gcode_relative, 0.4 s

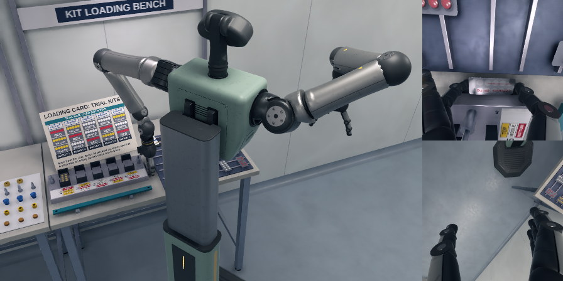R 411 -314 399, 0 0 -100, 0 100 0, 126, tips 0 -75 145, 23 74 147, 0 74 147, -23 74 147. L 139 443 10, -1 0 -100, -59 -81 0, 80, tips 0 50 145, 23 -103 129, 0 -48 146, -23 -103 129. Base. Camera -956 -644 1312, 67 44 -60, 56 -83 1

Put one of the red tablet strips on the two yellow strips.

T2 G91 G1 X0.8 Y0.3 Z5.8 A0.0 B0.0 C0.0 S63.3
T2 M100 (thumb) 0.0 -9.3 0.0
T2 M100 (index) 0.0 2.3 2.3
T2 M100 (middle) 0.0 13.9 0.1
T2 M100 (ring) 0.0 3.5 3.6
